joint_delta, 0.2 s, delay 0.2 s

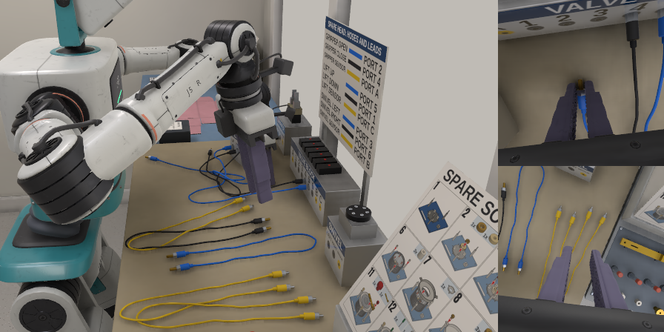R joints 119 74 -90 114 104 -102 27, 404 -349 1102, 19 5 -98, 25 -97 0, 27. L joints 86 34 -98 93 77 -76 62, 527 156 858, 17 0 -99, 2 -100 0, 13. Torso joints 363. Base. Camera 270 -1067 1497, 14 89 -43, 99 -15 1

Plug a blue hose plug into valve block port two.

L500500500500500500500511 B500500500
